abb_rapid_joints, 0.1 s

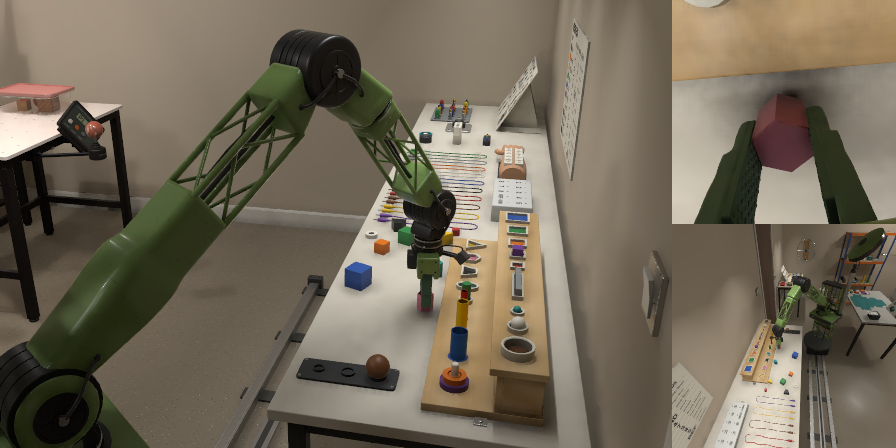R joints -2 48 95 0 37 44, 918 26 23, 0 0 -100, -67 -74 0, 31. Torso joints 550. Base. Camera -154 -983 826, 58 72 -38, 78 -63 0
MoveAbsJ [-1.8,47.6,95.0,-0.3,37.3,44.4], vmax, fine, tool0;
g_MoveTo 31.5;
Set_torso [550.0];
Set_base [0.0,0.0,0.0];

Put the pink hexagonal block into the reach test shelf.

MoveAbsJ [-1.5,46.2,94.2,-0.3,39.5,47.4], vmax, fine, tool0;
g_MoveTo 21.8;
